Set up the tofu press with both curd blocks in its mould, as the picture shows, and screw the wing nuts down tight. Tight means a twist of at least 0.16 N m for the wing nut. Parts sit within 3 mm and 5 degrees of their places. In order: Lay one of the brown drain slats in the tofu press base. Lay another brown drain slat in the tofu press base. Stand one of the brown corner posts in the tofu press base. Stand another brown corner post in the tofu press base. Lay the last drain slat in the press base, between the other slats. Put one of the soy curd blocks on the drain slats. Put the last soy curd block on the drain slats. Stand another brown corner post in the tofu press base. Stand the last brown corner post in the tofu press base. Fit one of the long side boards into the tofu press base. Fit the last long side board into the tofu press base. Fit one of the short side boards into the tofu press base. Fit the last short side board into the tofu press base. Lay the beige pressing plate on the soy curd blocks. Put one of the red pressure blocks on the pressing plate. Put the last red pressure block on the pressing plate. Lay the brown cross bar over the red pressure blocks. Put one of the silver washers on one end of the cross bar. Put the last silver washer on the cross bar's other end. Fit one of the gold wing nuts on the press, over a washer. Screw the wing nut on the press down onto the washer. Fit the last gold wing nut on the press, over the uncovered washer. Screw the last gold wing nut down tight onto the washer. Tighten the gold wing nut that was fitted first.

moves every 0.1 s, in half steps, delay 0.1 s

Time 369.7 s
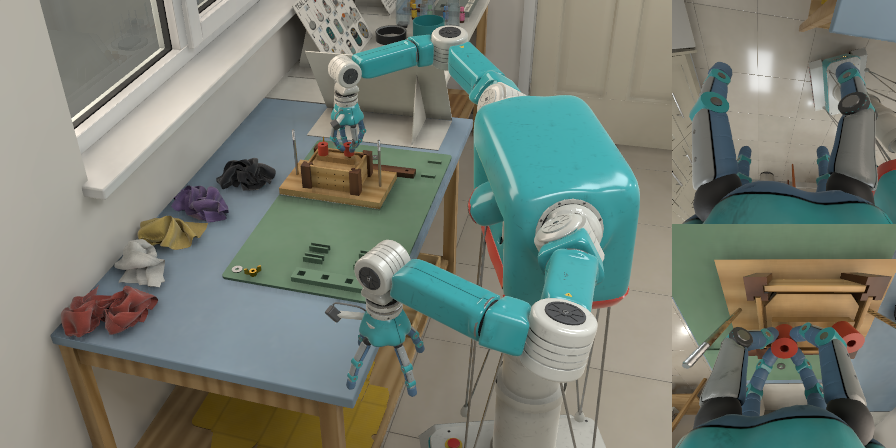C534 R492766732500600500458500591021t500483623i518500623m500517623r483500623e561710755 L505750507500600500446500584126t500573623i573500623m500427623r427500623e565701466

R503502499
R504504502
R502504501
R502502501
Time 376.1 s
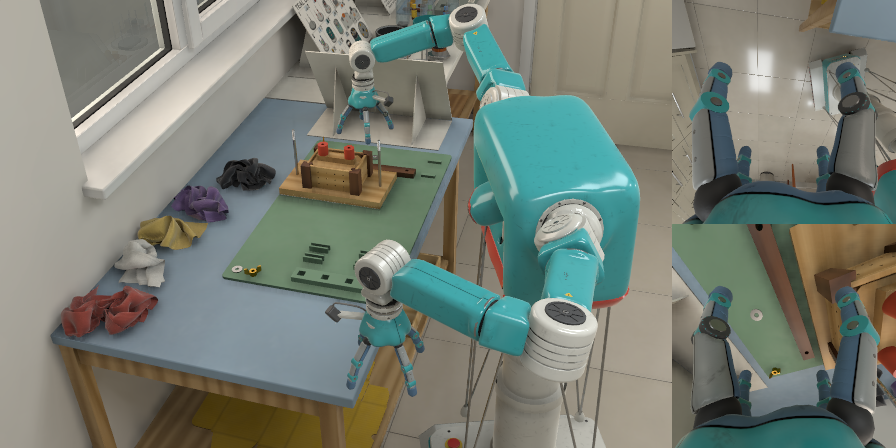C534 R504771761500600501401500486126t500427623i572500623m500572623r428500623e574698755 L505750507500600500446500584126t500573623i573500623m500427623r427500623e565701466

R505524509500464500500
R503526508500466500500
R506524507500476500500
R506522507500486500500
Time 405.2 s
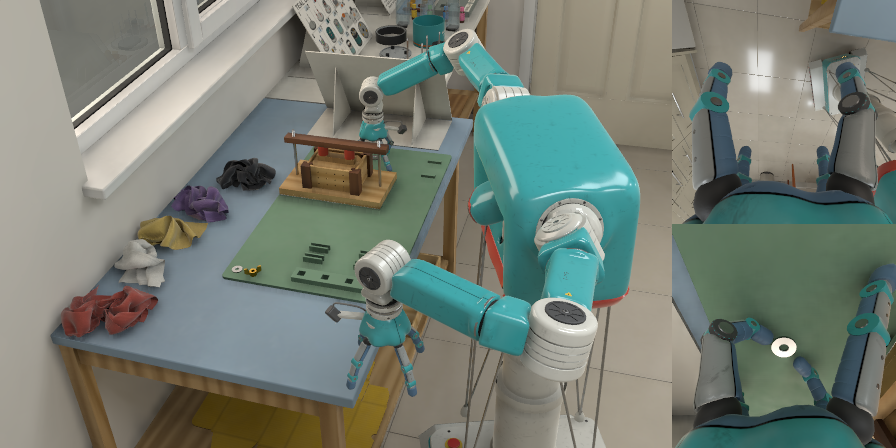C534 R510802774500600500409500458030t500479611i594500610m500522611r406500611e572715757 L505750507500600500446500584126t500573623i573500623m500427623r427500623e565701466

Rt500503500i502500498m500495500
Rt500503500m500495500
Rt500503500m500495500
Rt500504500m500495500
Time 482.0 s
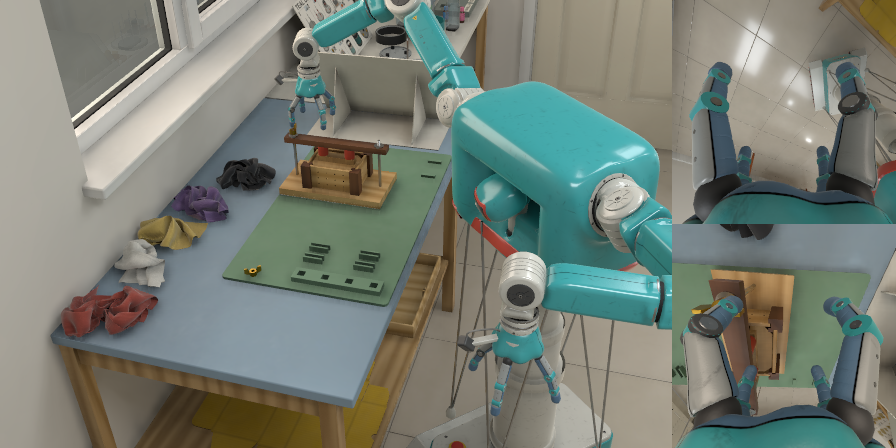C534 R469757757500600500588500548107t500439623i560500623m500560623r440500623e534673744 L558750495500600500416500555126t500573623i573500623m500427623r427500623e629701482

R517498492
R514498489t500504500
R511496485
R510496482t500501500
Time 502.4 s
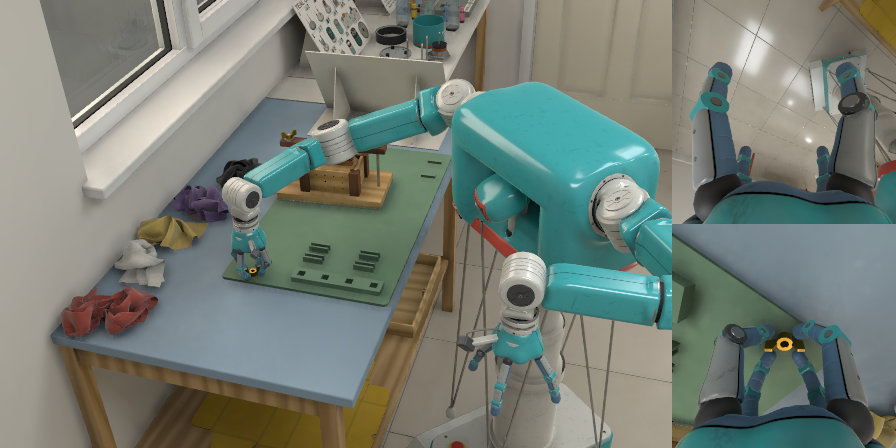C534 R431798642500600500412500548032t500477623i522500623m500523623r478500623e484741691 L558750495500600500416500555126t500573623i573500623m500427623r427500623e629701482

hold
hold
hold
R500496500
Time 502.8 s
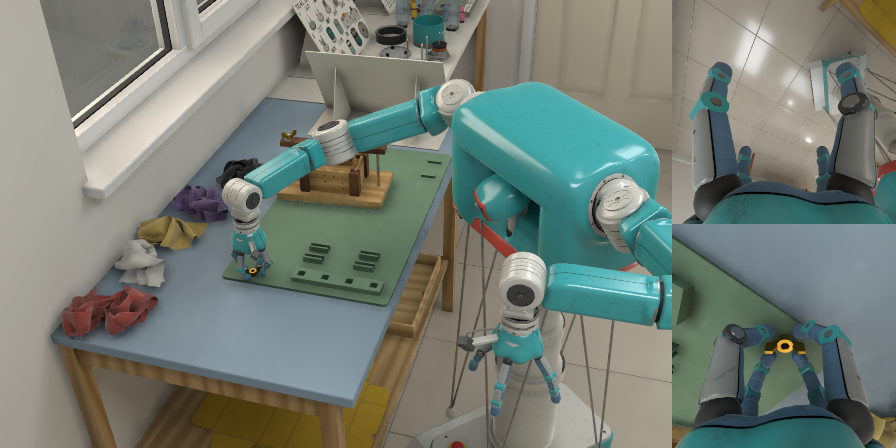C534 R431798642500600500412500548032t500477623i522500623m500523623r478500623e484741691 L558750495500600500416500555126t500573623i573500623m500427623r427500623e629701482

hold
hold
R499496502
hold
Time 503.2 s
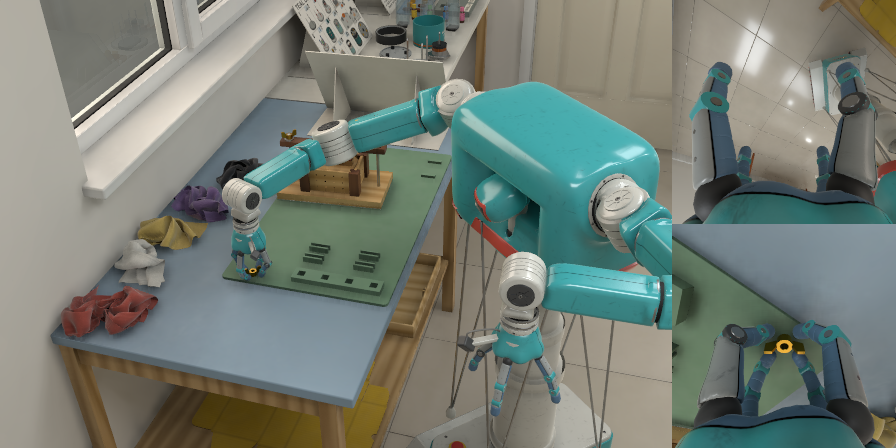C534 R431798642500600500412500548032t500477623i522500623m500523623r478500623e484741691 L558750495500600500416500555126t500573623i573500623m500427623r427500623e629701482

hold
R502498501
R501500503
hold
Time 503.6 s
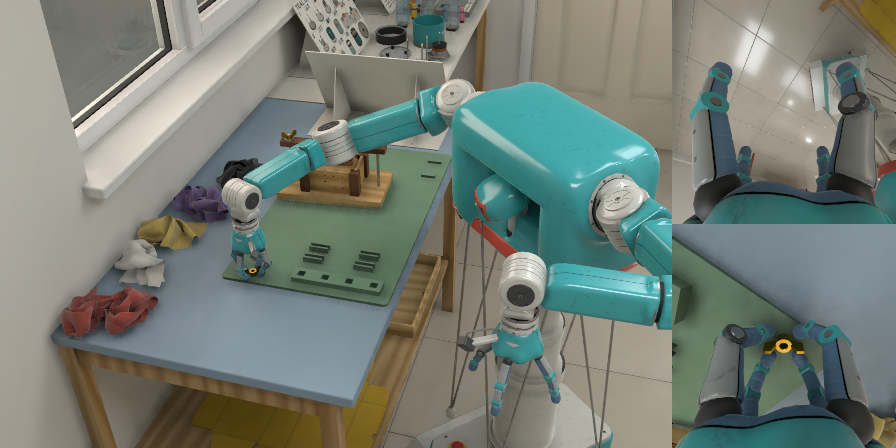C534 R431799642500600500412500548032t500477623i522500623m500523623r478500623e484741691 L558750495500600500416500555126t500573623i573500623m500427623r427500623e629701482

hold
hold
hold
hold
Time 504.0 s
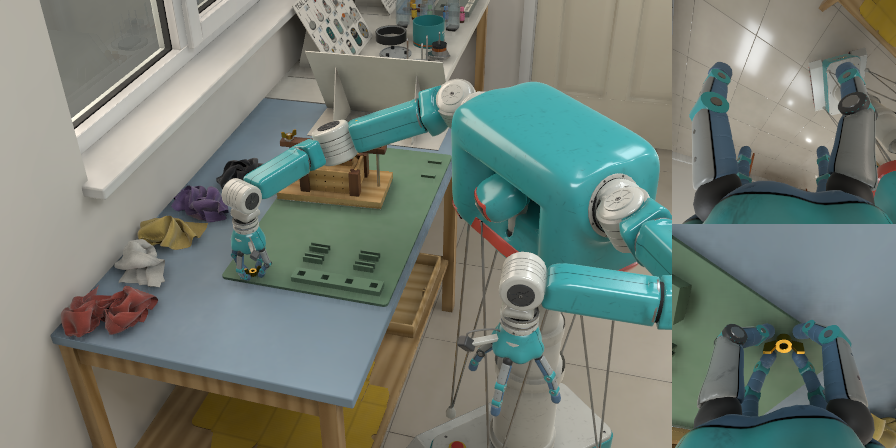C534 R431799642500600500412500548032t500477623i522500623m500523623r478500623e484741691 L558750495500600500416500555126t500573623i573500623m500427623r427500623e629701482

hold
hold
hold
R502496501
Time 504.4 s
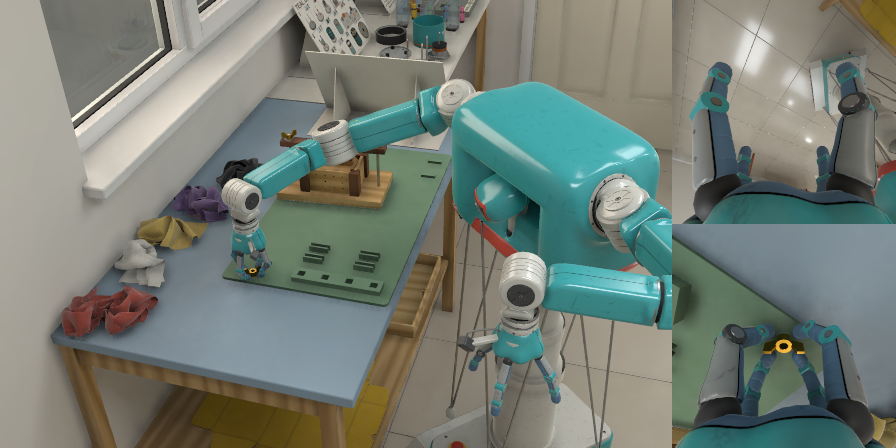C534 R431799642500600500412500548032t500477623i522500623m500523623r478500623e484741691 L558750495500600500416500555126t500573623i573500623m500427623r427500623e629701482

Rt500501500
hold
hold
hold
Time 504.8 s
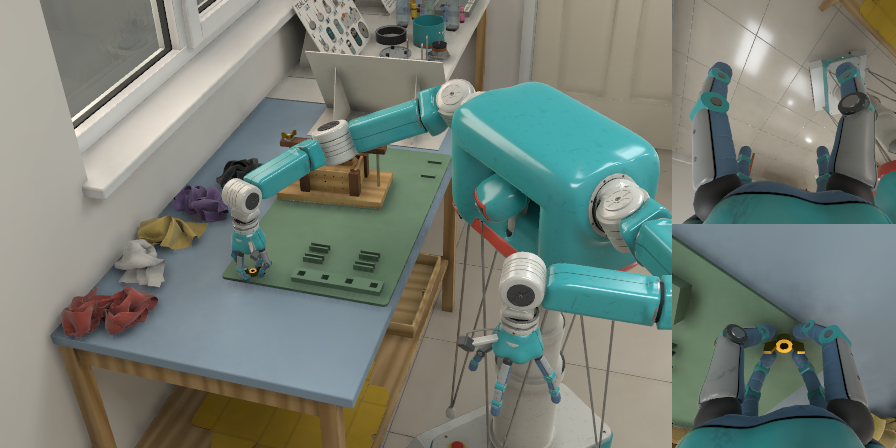C534 R431799642500600500412500548032t500478623i522500623m500523623r478500623e484741691 L558750495500600500416500555126t500573623i573500623m500427623r427500623e629701482

hold
R501496498t500506500i496500500m500495500r504500500
hold
Rt500506500i495500500m500495500r505500500
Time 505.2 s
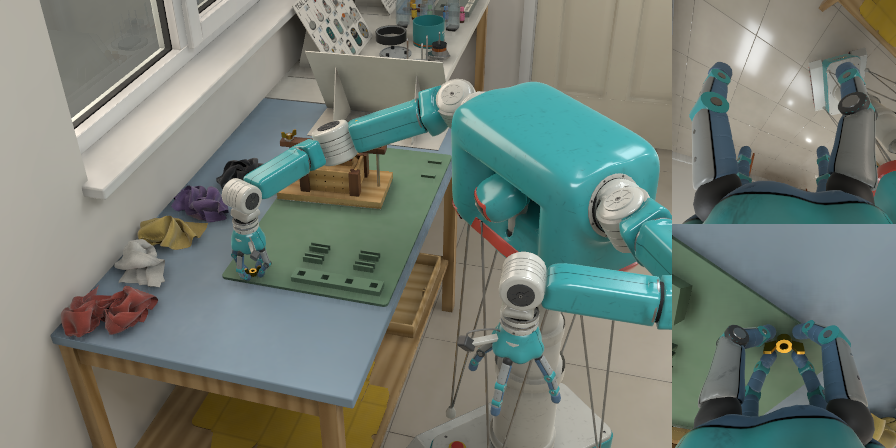C534 R431799642500600500412500548025t500482623i520500623m500520623r480500623e484741691 L558750495500600500416500555126t500573623i573500623m500427623r427500623e629701482

Rt500506500i495500500m500495500r505500500
Rt500506500i495500500m500495500r505500500
Rt500506500i495500500m500495500r505500500
Ri495500500m500495500r505500500
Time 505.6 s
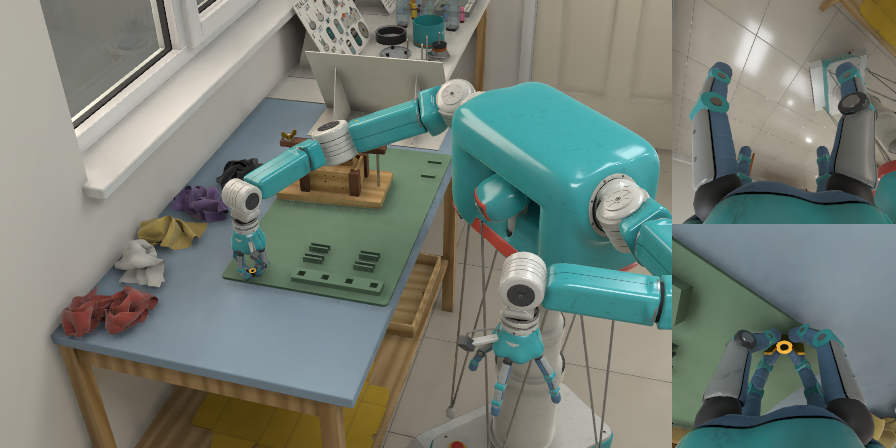C534 R431798642500600500412500548016t500487624i515500623m500516624r485500623e484741691 L558750495500600500416500555126t500573623i573500623m500427623r427500623e629701482

Rt500501499i495500500m500499500r501500500
Rt500506497i496500498m500494497r505500498
Rt500511494i489500493m500486492r513500493
Rt500515492i482500489m500480489r520500489
Rt500515491i481500488m500479487r521500487
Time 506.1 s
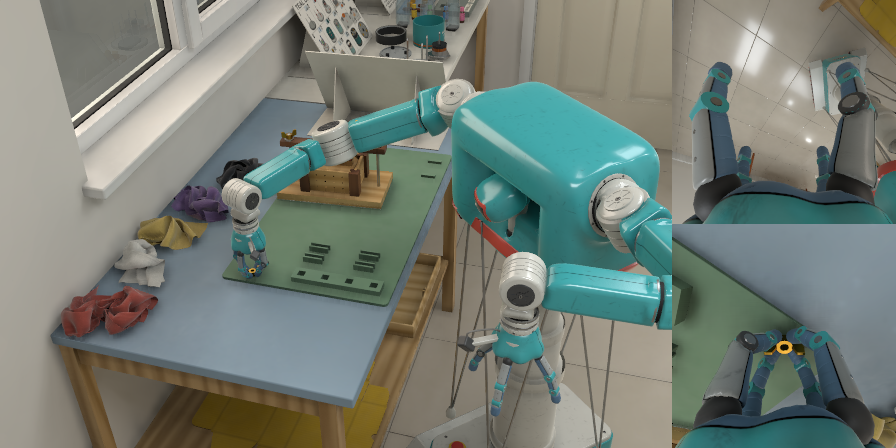C534 R431799642500600500412500548013t500488624i512500623m500515624r486500623e484741691 L558750495500600500416500555126t500573623i573500623m500427623r427500623e629701482

Ri483500490r520500488
Rm500479488
Rt500511494i487500493m500482490r517500490
Rt500509496i490500495m499484492r515500492
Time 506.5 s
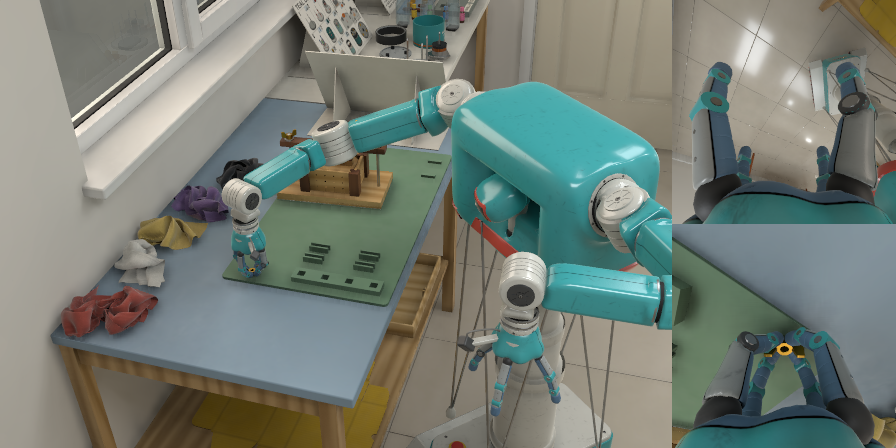C534 R431799642500600500412500548012t500490623i511500622m500515623r486500623e484741691 L558750495500600500416500555126t500573623i573500623m500427623r427500623e629701482

Rm499484492
Rm499483491
Rt500510495m499483492
R502492501
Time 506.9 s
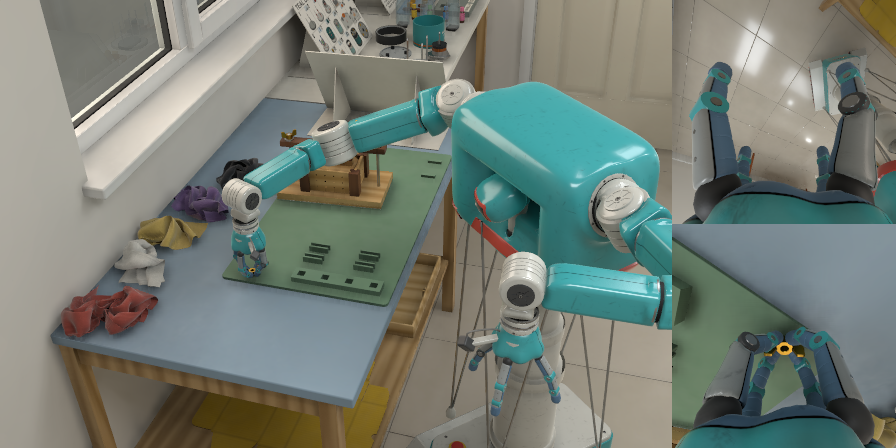C534 R431799642500600500412500548012t500489623i511500622m500515623r486500623e484741691 L558750495500600500416500555126t500573623i573500623m500427623r427500623e629701482

R502484501i490501494m499483491r516501491
R502474501
R504466502
R507462505i490501495m499483491r515501492
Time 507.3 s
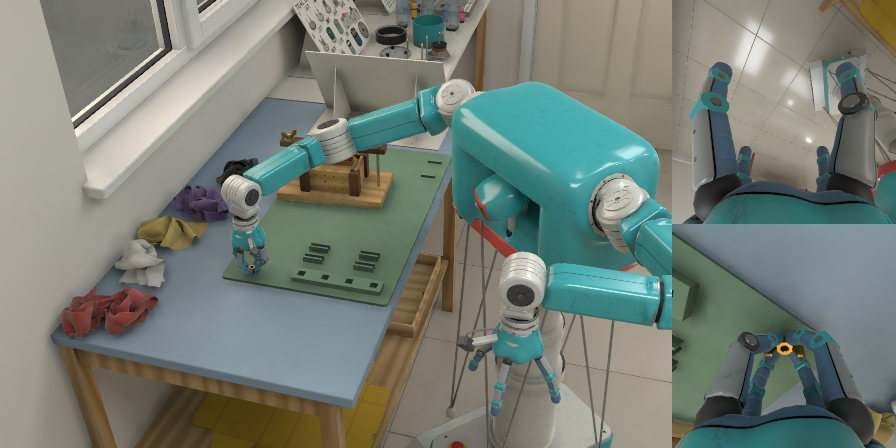C534 R431794642500600500412500548012t500489623i512500622m500515624r486500623e484739692 L558750495500600500416500555126t500573623i573500623m500427623r427500623e629701482

R509456508i490501495m499483491r515501492
R514456513i490501495m498483491r516501491
R519460517i490501495m498483491r516501492
R525468522500492500500i490501495m498483491r516501492
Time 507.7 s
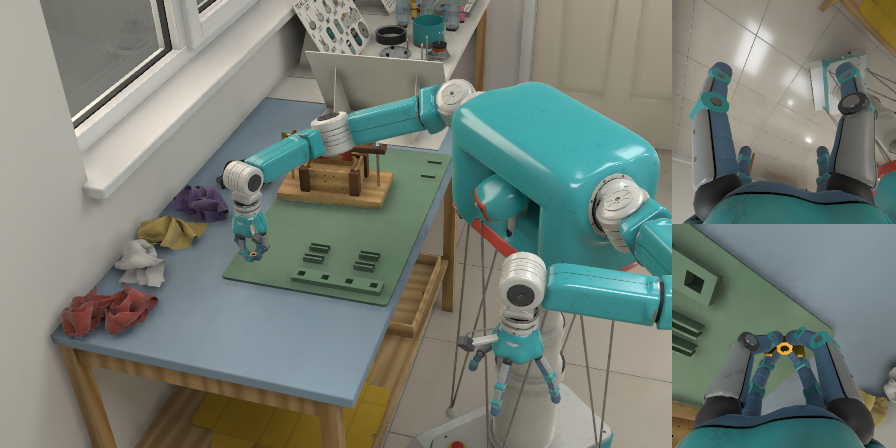C534 R434786644500600500412500548012t500489623i512500622m500515624r486500623e484736697 L558750495500600500416500555126t500573623i573500623m500427623r427500623e629701482

R529472524500480500500i490501495m498483491r516501492
R531472524500470500500i490502495m498483491r516502491
R533474525501464498500i490502495m498483491r516502491
R533476525501464498500i490502495m498483490r516502491
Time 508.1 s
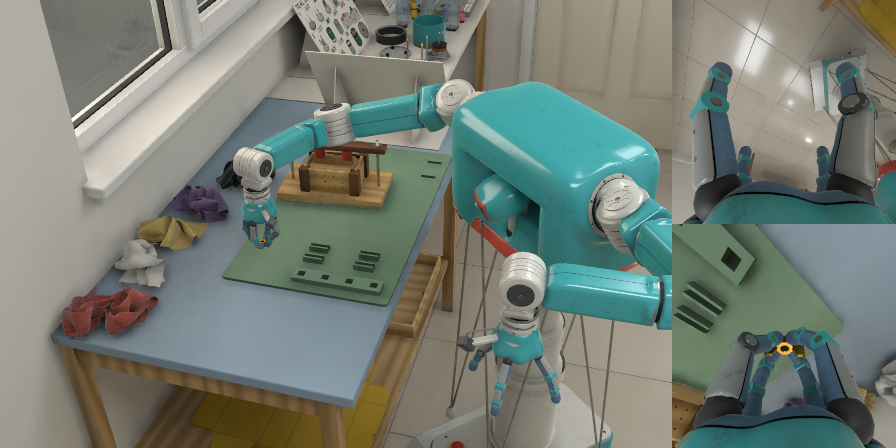C534 R440781650500600501404500529012t500489623i512500622m500515624r486500623e486735706 L558750495500600500416500555126t500573623i573500623m500427623r427500623e629701482

R533476525498464499500i490502495m498482490r516502491
R531478524500464500500i490502495m498482490r516502491
R530478526500464500500i489502495m498482490r516502491
R529478528500464500500i489502494m498481489r517502490
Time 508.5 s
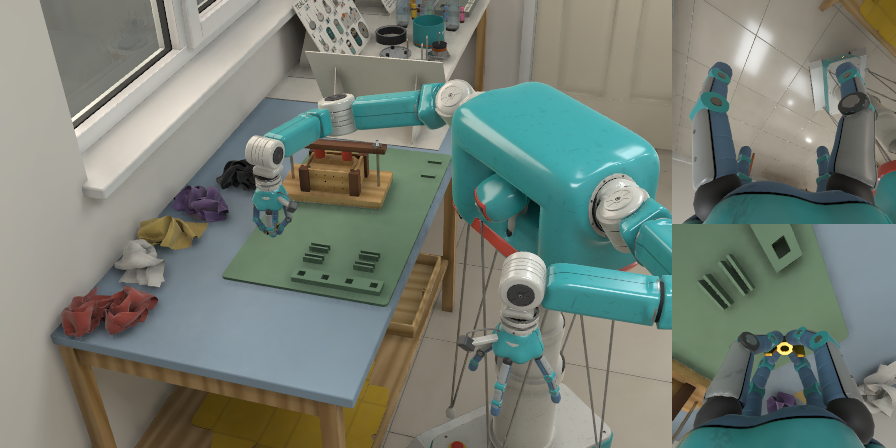C534 R447777655499600500400499502012t500489623i512500622m500515623r486500623e488732714 L558750495500600500416500555126t500573623i573500623m500427623r427500623e629701482

R531478529500464500500t499510494i489502494m498481489r517502490
R532478527501464498500i488502494m498481489r518502490
R535478526501464498500t499511494i488502493m498481489r518502489
R533478525500464500500t499511494i488502493m498480489r518502489
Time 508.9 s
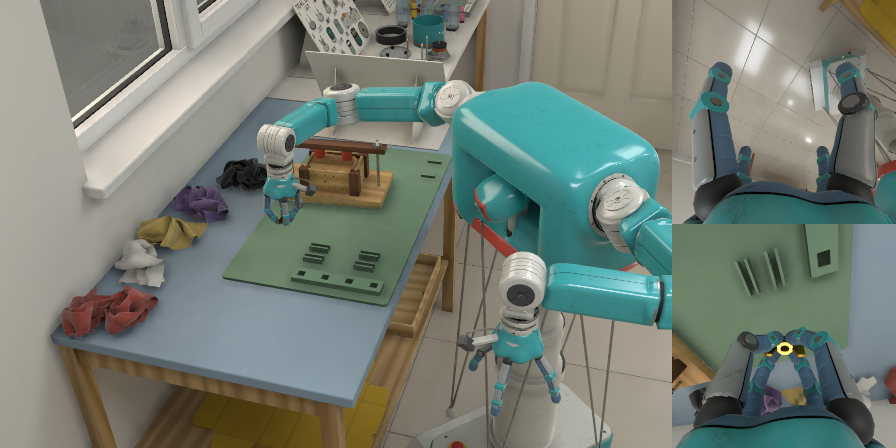C534 R454773661500600500403500475012t500489623i512500622m500515623r487500623e491729722 L558750495500600500416500555126t500573623i573500623m500427623r427500623e629701482

R533480525500464500500t499511494i487502493m498480489r519502489e518476534
R535478526500464500500t499511494i487502493m498480488r519502488
R536476527501464498500t499511494i487502493m498480488r520502488 L502498501
R535476526501464498500t499512494i487502493m497479488r520502488
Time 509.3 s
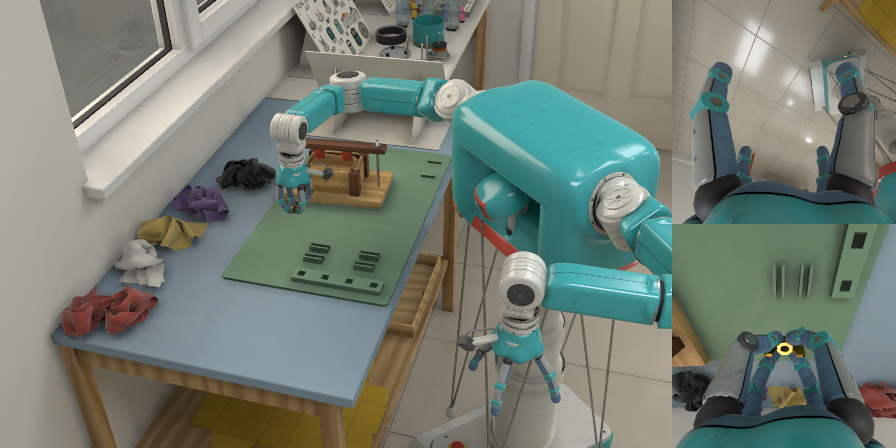C534 R461769667500600500414500449012t500489623i511500622m500515623r487500623e496724730 L558750495500600500416500555126t500573623i573500623m500427623r427500623e629701482

R532476527500464500500t499512494i487502493m497479488r520502488
R530476526498464499500t499512494i486503493m497478488r520502488
R533478525500464500500t499512493i486503492m497478487r520502487
R533478525500464500500t499512493i486503492m497478487r521503487
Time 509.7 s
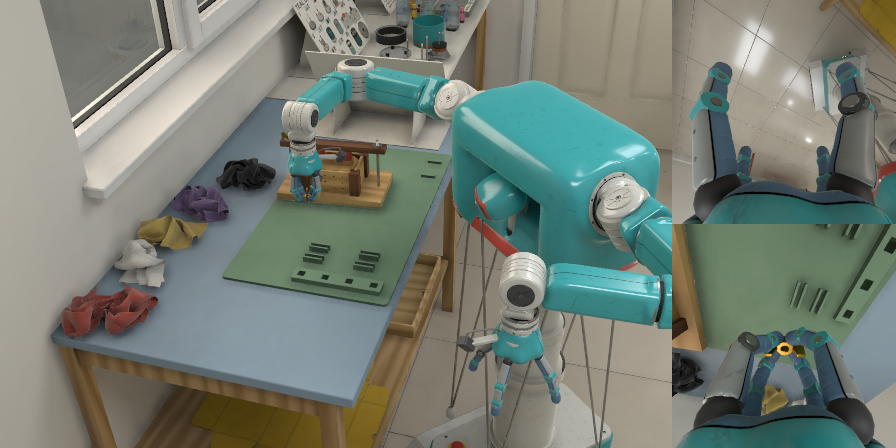C534 R468764672499600500431500428012t500490623i511500622m500515623r487500623e501718737 L558750495500600500416500555126t500573623i573500623m500427623r427500623e629701482

R534478528501464498500t499512493i486503492m497478486r521503487
R534478528500464500500t499512493i486503492m497477486r521503487
R533480525500464500500t499512493i486503492m497477486r521503487
R531480524500464500500t499512493i486503492m497478486r521503487
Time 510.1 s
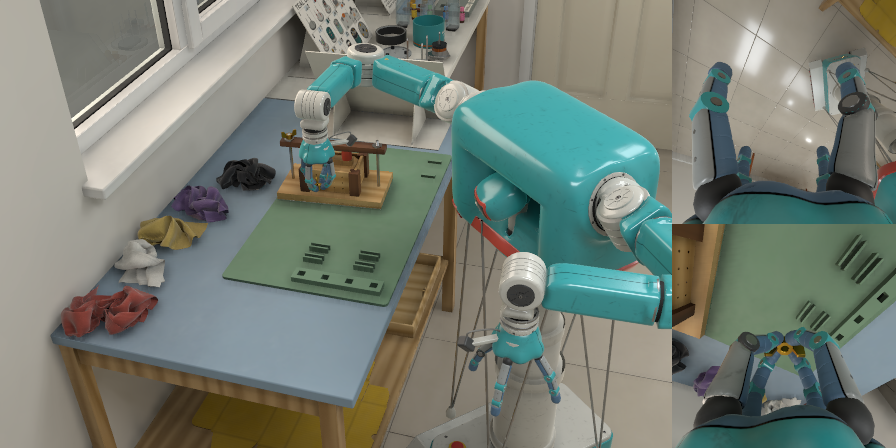C534 R475760678499600500453500412012t500490623i511500622m500515623r487500623e507711743 L558750495500600500416500555126t500573623i573500623m500427623r427500623e629701482

R532480527501464498500t499512493i486503492m497478486r521503487
R525482522501474498500t499512493i486503492m497478486r521503487
R513490510500488500500t499512494i486503493m497477487r521503487
R503496503t499512494i487503493m497477487r521503487
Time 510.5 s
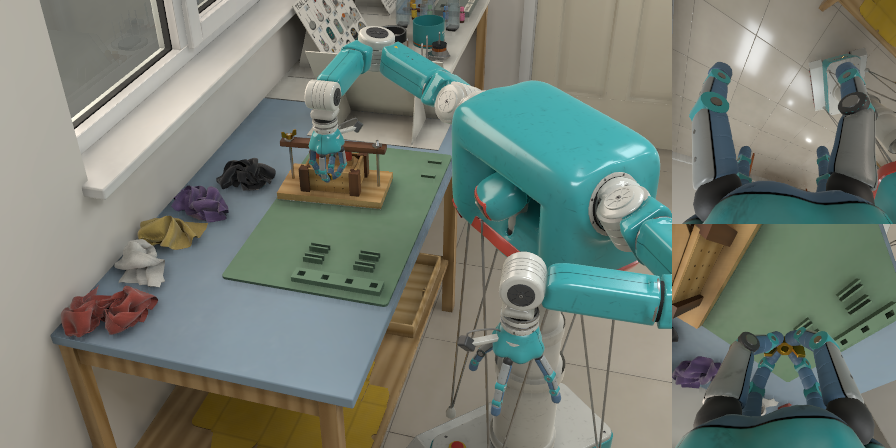C534 R480758682500600500471500404012t500490623i511500622m500515623r487500623e513704746 L558750495500600500416500555126t500573623i573500623m500427623r427500623e629701482

Rt499512494i487503493m497477487r521503487
Rt499512493i487503492m497477486r521503487
Rt499512493i487503492m497477486r521503487
Rt499512493i487503492m497477486r521503487e497516501
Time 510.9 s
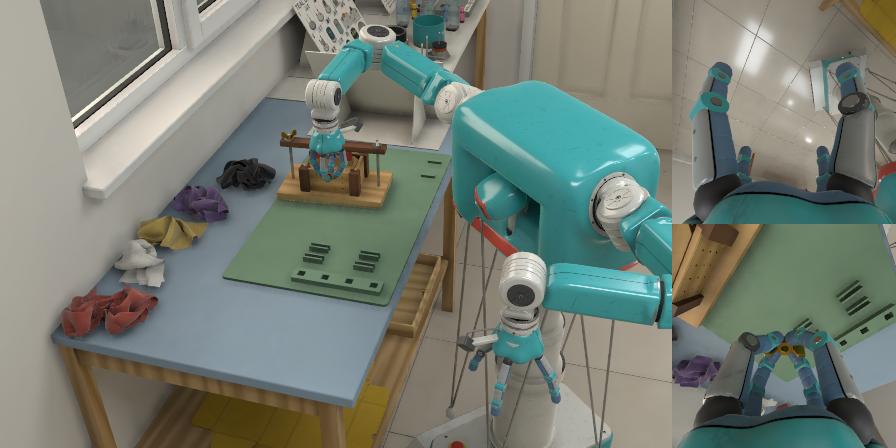C534 R480758682500600500471500404012t500490623i511500622m500515623r487500623e513704747 L558750495500600500416500555126t500573623i573500623m500427623r427500623e629701482

Rt499511493i487504493m497477486r521503487e497532503
Rt499511493i487504493m497477486r521503487e495538502
Rt499511494i487504493m497477486r521503487e494538499
R508490506500490500500t499511494i487504493m497477486r521504487e504520506
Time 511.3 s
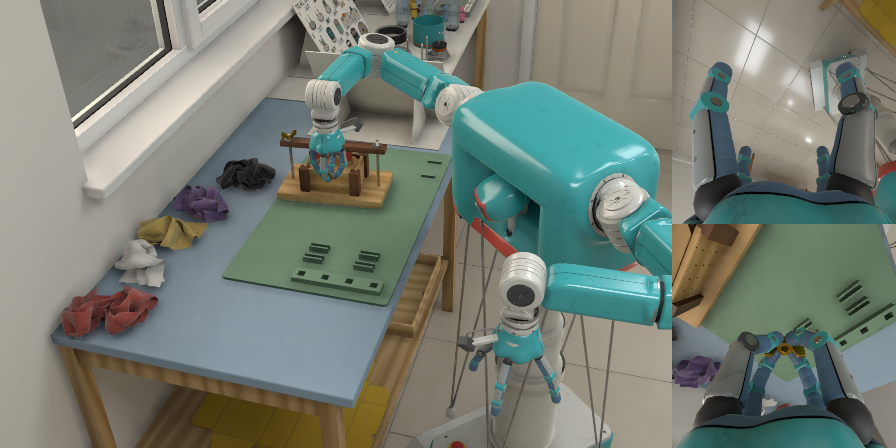C534 R480758682500600500471500404012t500490623i511500622m500515623r487500623e512711747 L558750495500600500416500555126t500573623i573500623m500427623r427500623e629701482

R522484514500476500500t499511494i487504493m497477486r521504487
R531478524500466500500t499511494i488504493m497477486r521504487e541454522
R534480528500462500500t499511494i488504493m497477486r521504487e542468523
R531484529500462500500t499511494i488504493m497477486r521504486
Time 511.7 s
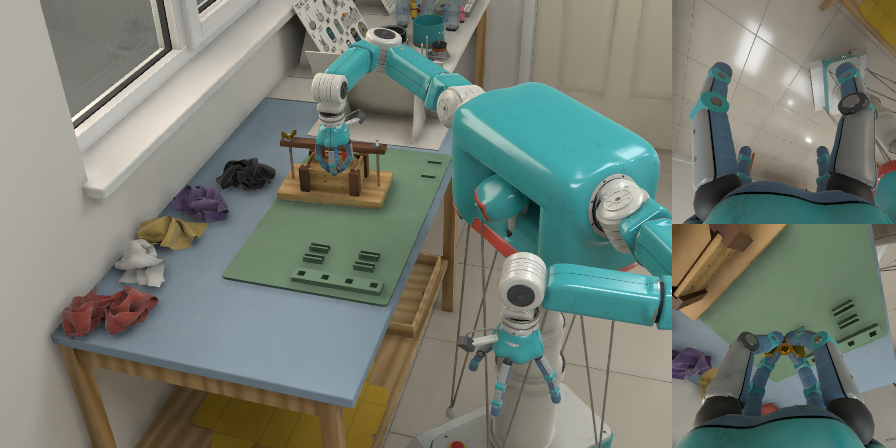C534 R486754686500600500494500400012t500490623i511500622m500515623r487500623e519706751 L558750495500600500416500555126t500573623i573500623m500427623r427500623e629701482

R527488534500464500500t499511494i488504493m496477486r521504486
R527490538500464500500t499511494i488504493m496477486r521504486e531554524
R525490537500464500500t499511494i488504493m496477486r521504487
R525490537500464500500t499511494i488504493m496477486r521504487
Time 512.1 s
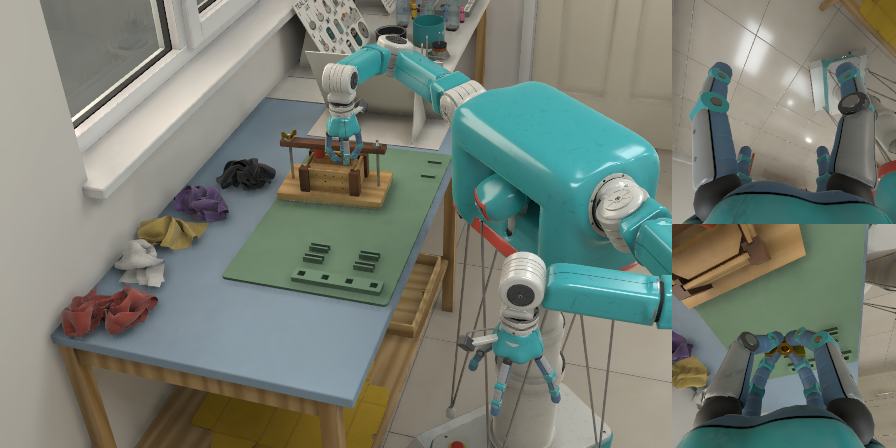C534 R491753694500600499521499402012t500490623i511500622m500515623r487500622e526717756 L558750495500600500416500555126t500573623i573500623m500427623r427500623e629701482

R524490539503464499500t499511495i488504494m496477486r521504487
R526490540503464499500t499510495i488504494m496477486r521504487
R527492538500464500500t499510494i488504494m496477486r521504487
R526494535500464500500t499511494i488504493m496477486r521504487e535532511
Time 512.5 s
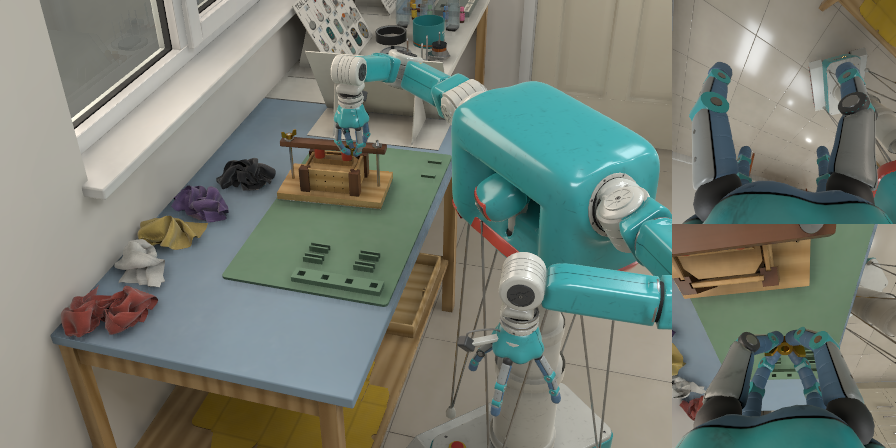C534 R497751703500600499547500412012t500490623i512500622m500515623r487500622e532728758 L558750495500600500416500555126t500573623i573500623m500427623r427500623e629701482

R523494536500464500500t499510494i488505493m496477486r521504487e540510513
R523492536502464501500t499510494i488505493m496477486r521504487e545496517
R525492537502464501500t499510495i488505494m496477486r521504487e549494517
R527492538501470498500t499510495i488505494m496477486r521504487e552494516
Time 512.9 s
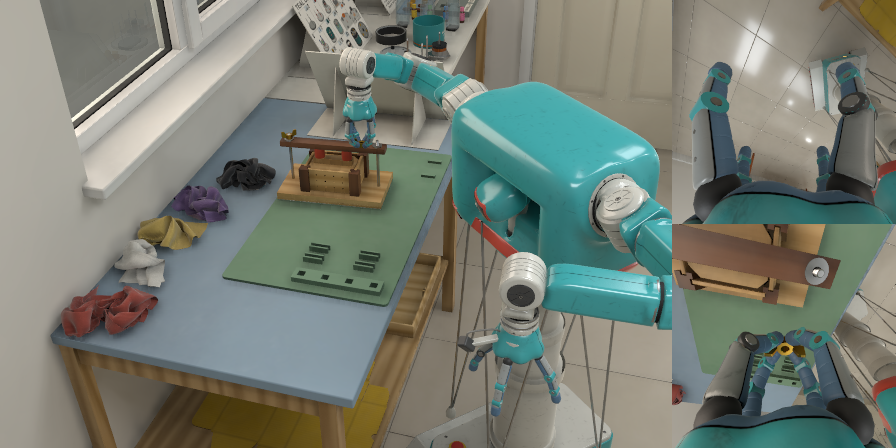C534 R502751711499600500569500428012t500490623i511500622m500515623r487500622e542729762 L558750495500600500416500555126t500573623i573500623m500427623r427500623e629701482

R526492540501478498500t499510495i488505494m496477486r521504487e555492515
R524492539500486500500t499510495i488505494m496477486r521504487e554494512
R523494538t499510495i488505494m496477486r521504488e552496510
R523496536t499510494i488505493m496477485r521505487e551496507
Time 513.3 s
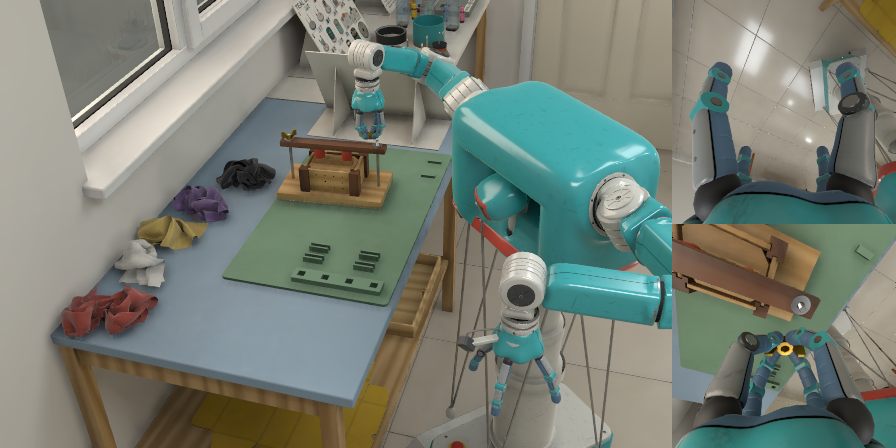C534 R507750719500600500577500436012t500490623i512500622m500515623r487500622e554728764 L558750495500600500416500555126t500573623i573500623m500427623r427500623e629701482

R522496534t499510494i488505493m496477485r521505487e548490506
R517498525t499510495i488505494m496477486r521505487e540488504
R511504514t499510495i489505494m496477486r521505487e527492503
R504508506t499510495i489505494m496477486r521505487e519488502
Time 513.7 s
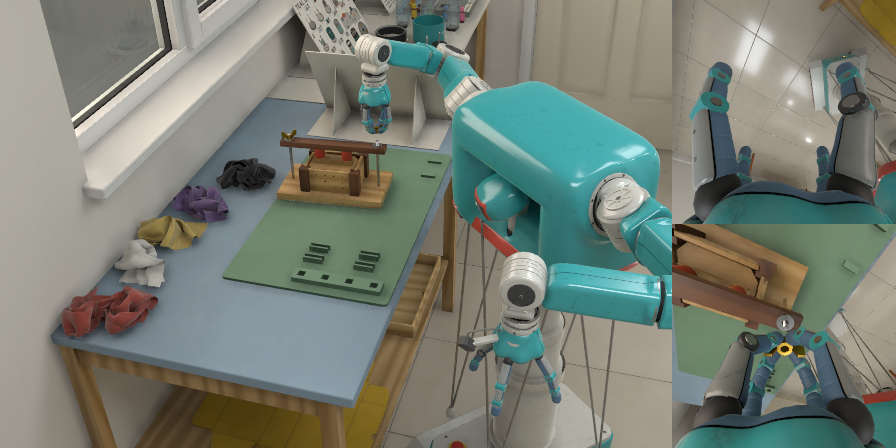C534 R511750725500600500577500436012t500489623i511500622m500515623r487500623e563726765 L558750495500600500416500555126t500573623i573500623m500427623r427500623e629701482

R503510503t499510495i489505494m496477486r521505487e514490502
R501508503t499510495i489505494m496477486r521505487e513486501
R500506500t499510495i489505494m496477486r521505487
R498504499t499510495i489505494m496477486r521505487e506486501
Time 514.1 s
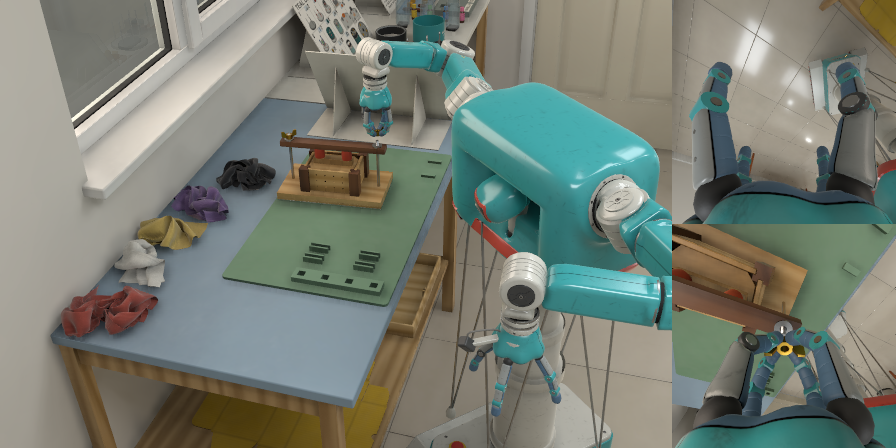C534 R511752725500600500577500436012t500489623i511500622m500515623r487500623e565724766 L558750495500600500416500555126t500573623i573500623m500427623r427500623e629701482

R500506500t499510495i489505494m496477486r521505487
R501502498t499510495i489505494m496477486r521505487
R501502498t499510495i489505494m496477486r521505487
R500500500t499510495i489505494m496477486r521505487
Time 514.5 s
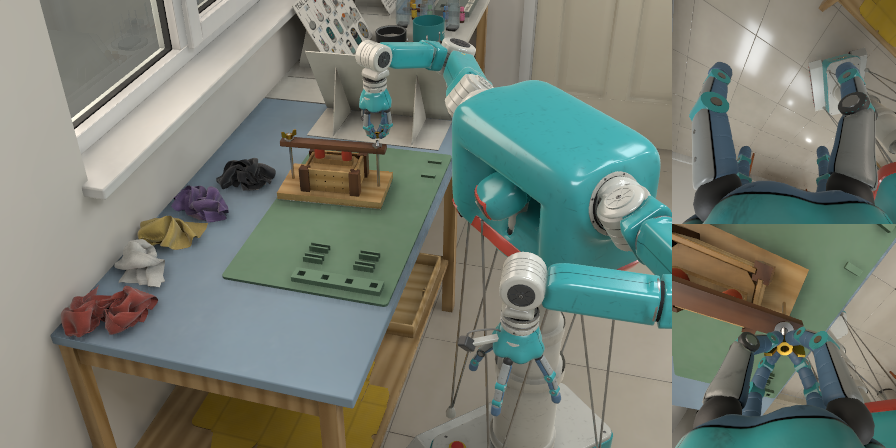C534 R511754725500600500577500436012t500489623i511500622m500515623r487500623e566723766 L558750495500600500416500555126t500573623i573500623m500427623r427500623e629700482

Rt499510495i489506494m496477486r521505487
Rt499510495i489506494m496477486r521505487
Rt499510495i489506494m496477486r521505487
Rt499510495i489506494m496477486r521505487
Rt499510495i489506495m496477486r521505487
Rt499510495i489506495m496477486r521505487
R500498500500490500500t499510495i489506494m496477486r521505487
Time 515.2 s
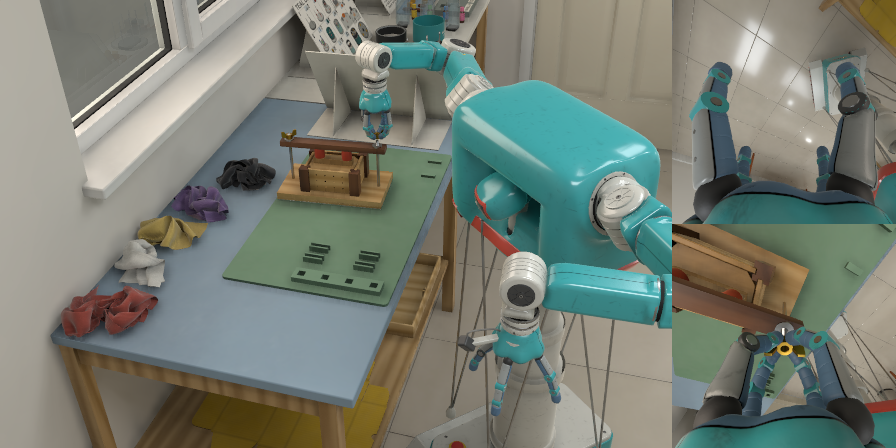C534 R511754725500600500577500436012t500489624i512500623m500515623r487500623e566723766 L558750495500600500416500555126t500573623i573500623m500427623r427500623e629700482

R500498500500474500500t499510495i489506494m495477486r521505487
R500498500500466500500t499510495i489506494m495477486r521505487
R500500500500464500500t499510495i489506494m495477486r521505487
R500500500500462500500t499510495i489506494m495477486r521505487
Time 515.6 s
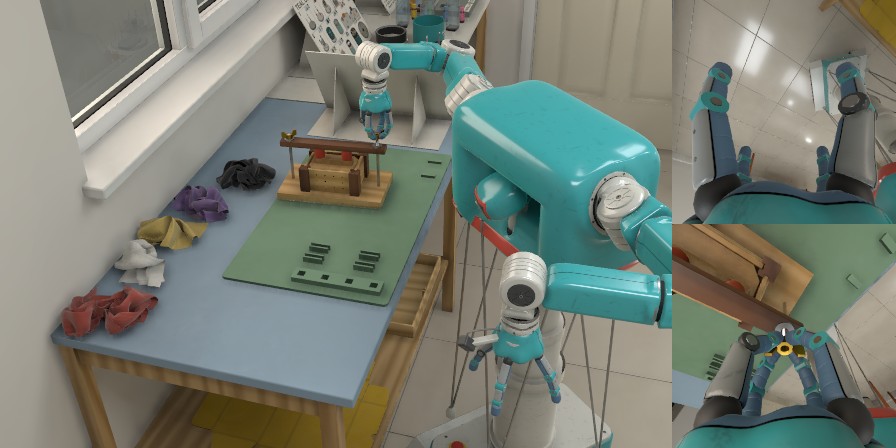C534 R511755725500600500589500455012t500489624i511500622m500515623r487500623e566724766 L558750495500600500416500555126t500573623i573500623m500427623r427500623e629700482

R500500500500462500500t499510495i489506494m495477486r521505487
R500498500500464500500t499510495i489506494m495477486r521505487
R501498498500464500500t499510495i489506494m495477486r521506487
R501500498500464500500t499510495i489506494m495477486r521506487
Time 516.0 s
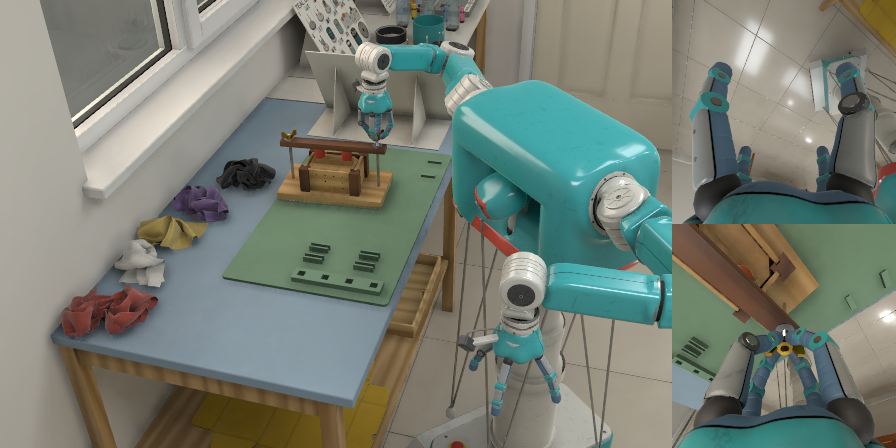C534 R511755725500600500598500482012t500489624i511500622m500515623r487500623e565725765 L558750495500600500416500555126t500573623i573500623m500427623r427500623e629700482

R501500498500464500500t499510495i489506494m495477486r521506487
R500500500500464500500t499510495i489506494m495477486r521506487
R500498500500464500500t499510495i489506494m495477486r521506487
R500498500500464500500t499510495i489506494m495477486r521506487
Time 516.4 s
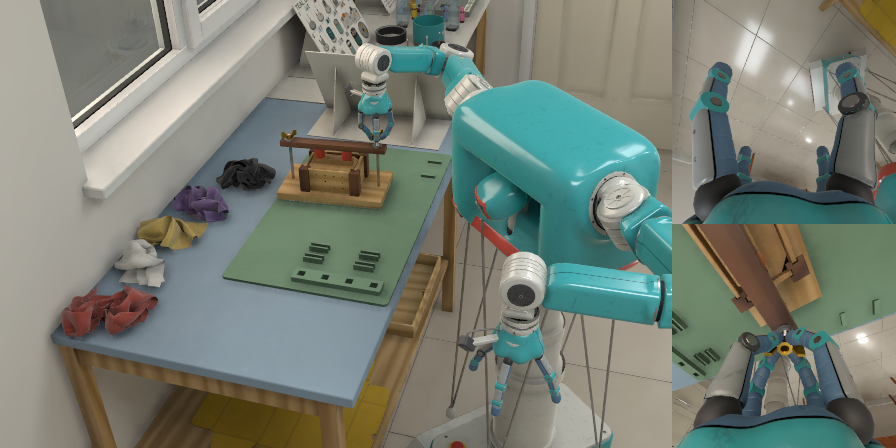C534 R511756724500600500600500509012t500489624i511500622m500515623r487500623e565726765 L558750495500600500416500555126t500573623i573500623m500427623r427500623e629700482

R500498500500464500500t499510495i490506494m495477486r521506487
R500498500500472500500t499510495i490506494m495477486r521506487
Rt499510494i490506494m495477486r521506487
Rt499510494i490506494m495477486r521506487
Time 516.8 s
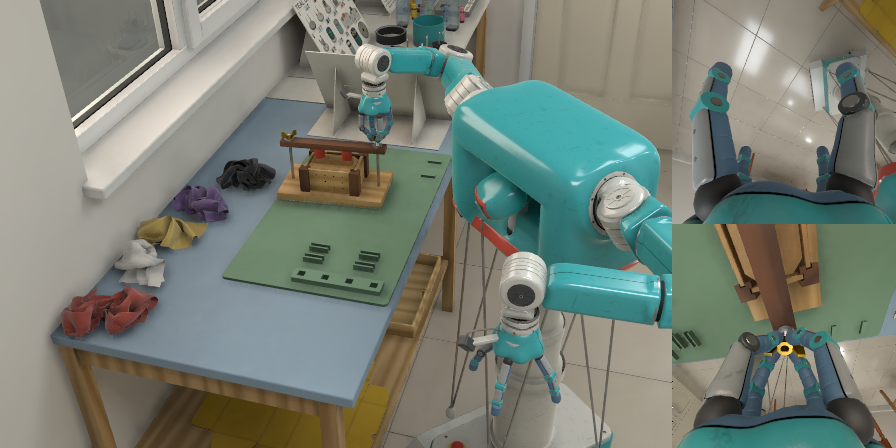C534 R510756724500600500596500528012t500489624i512500622m500515623r487500623e564727765 L558750495500600500416500555126t500573623i573500623m500427623r427500623e629700482

Rt499509495i490506495m495477486r521506487
Rt499509495i490506495m495477486r521506487
Rt499509495i490506495m495477486r521506487
Rt499509495i490506495m495477486r521506487
Rt498510495i490506495m495477486r521506487
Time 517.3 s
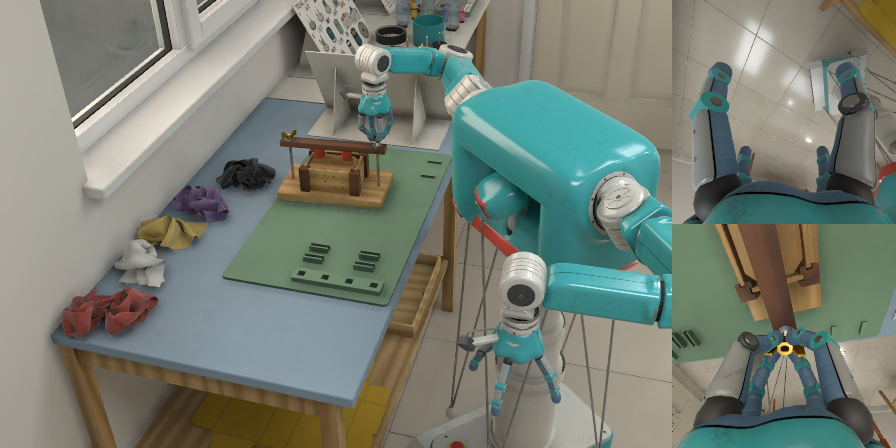C534 R510756724500600500596500528012t500489623i512500622m500515623r487500623e565727765 L558750495500600500416500555126t500573623i573500623m500427623r427500623e629700482

Rt498510495i490506495m495477486r521506487
Rt498509495i490506495m495477486r521506487
R500496500t498510495i490506495m495477486r521506487
Rt498510495i490506495m495477486r521506487
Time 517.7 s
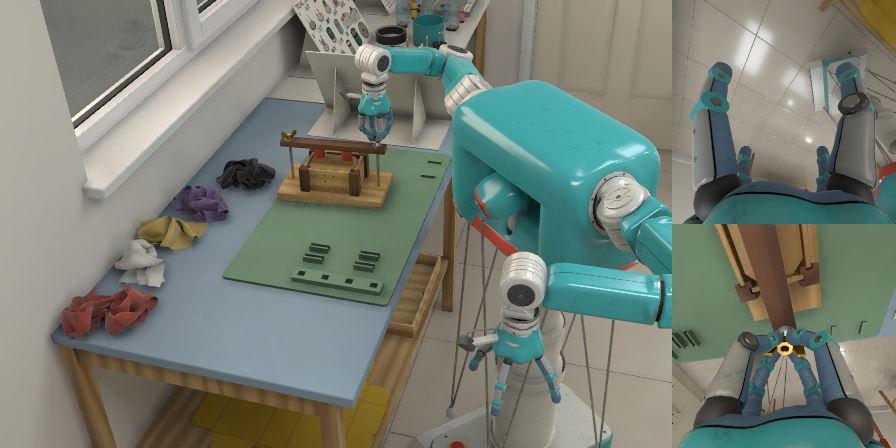C534 R510756724500600500596500528012t500489623i512500622m500515623r487500623e564727765 L558750495500600500416500555126t500573623i573500623m500427623r427500623e629700482

Rt498510495i490506495m495477486r521506487
R501496503t498510495i490506495m495477486r521506487
Rt498510495i490506495m495477486r521506487
Rt498510495i490506495m495477486r521506487
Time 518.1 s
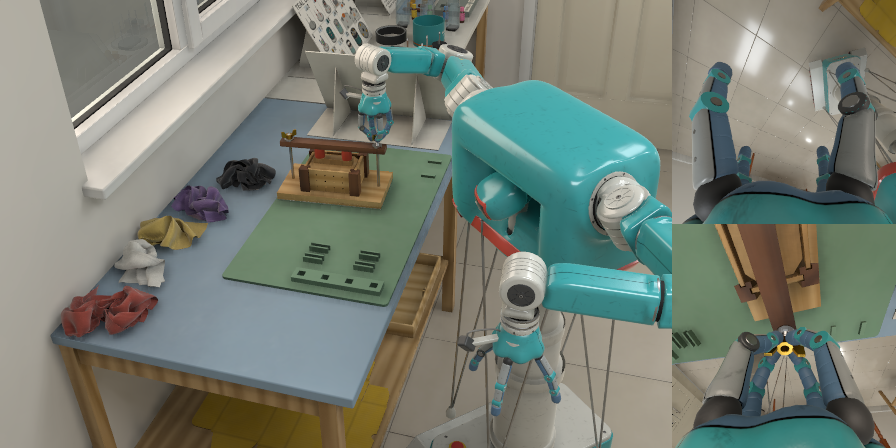C534 R510756725500600500596500528012t500489623i512500622m500515623r487500623e565727765 L558750495500600500416500555126t500573623i573500623m500427623r427500623e629700482

Rt498510495i490506495m495477486r521506487
Rt498510495i490506495m495477486r521506487
Rt498510495i490506495m495477486r521506487
Rt498510495i490506495m495477486r521506487
